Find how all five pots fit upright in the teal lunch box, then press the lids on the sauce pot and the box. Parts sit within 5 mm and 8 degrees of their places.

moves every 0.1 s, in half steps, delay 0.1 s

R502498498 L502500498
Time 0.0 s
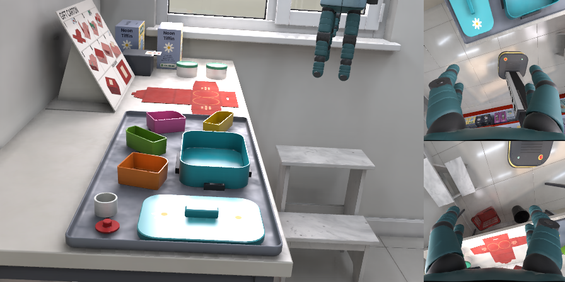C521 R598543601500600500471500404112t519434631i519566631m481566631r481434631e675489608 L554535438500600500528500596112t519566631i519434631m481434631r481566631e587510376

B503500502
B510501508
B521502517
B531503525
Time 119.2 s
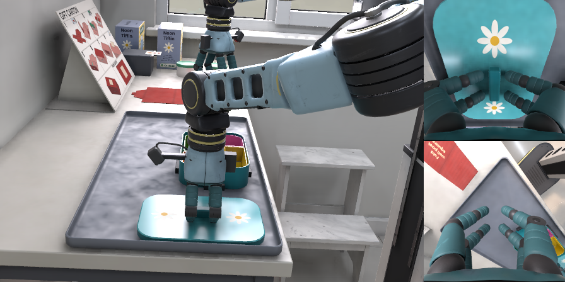C521 R509574546500600500573500432019t518484630i519519631m481515631r481484631e561513603 L506602427500600500498500600026t519520609i519479609m481479609r481522609e550521370

Lt500495499i500505499m500505500r500495500
Lt500495500i500505500m500505500r500495500
Lt500495500i500505500m500505500r500495500
Lt500499500i500505500m500505500r500495500
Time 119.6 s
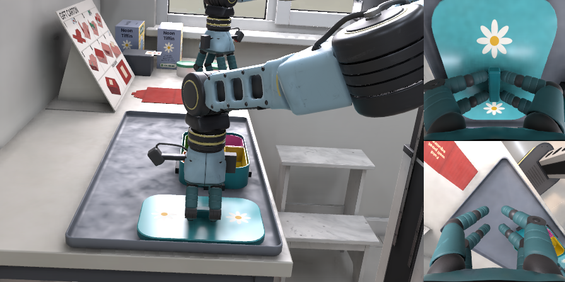C521 R509574546500600500573500432019t518484630i519519631m481515631r481484631e561513603 L506603427500600500498500600014t519515609i519484609m481485609r481516609e550521370

Lt500501500i500499500m500499500r500495500
Lt500497498i500503498m500503498r500498498
Lt500493496i500508495m500508495r500493495
Lt500491494i500513491m500513491r500489491
Lt500492494m500513490
Li500512491m500512491r500489492
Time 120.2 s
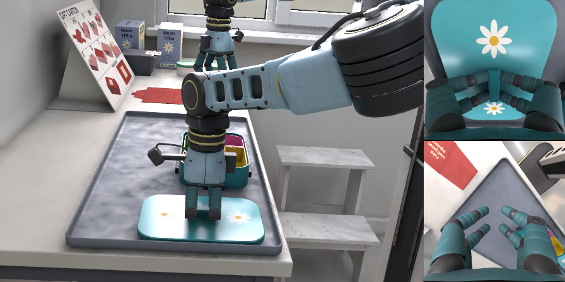C521 R509574546500600500573500432019t518484630i519519631m481515631r481484631e561513603 L506603427500600500498500600010t519513608i519486609m481487609r481513608e550521370

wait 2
L502494498t500493495
L500490498
L500482500
L502476500
L502472500
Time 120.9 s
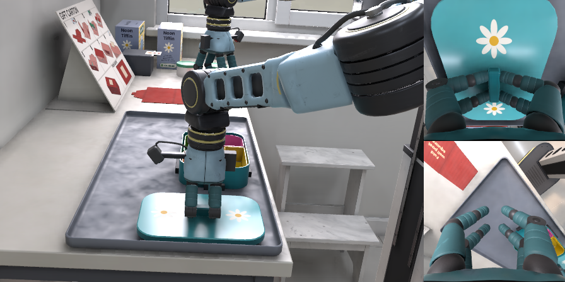C521 R509574546500600500573500432019t518484630i519519631m481515631r481484631e561513603 L506601427500600500498500600010t519513608i519486608m481487608r481513608e550520370

L502468500
L502466502500498500500
L504464504
L504466504500496500500
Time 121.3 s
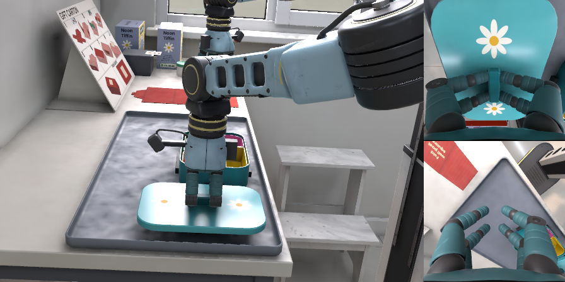C521 R509574546500600500573500432019t518484630i519519631m481515631r481484631e561513603 L506596427500600500498500600010t519513608i519486608m481487608r481513608e551519369

L504466506500496500500e496484500
L504468506500494500500
L504474508500494500500
L504480506
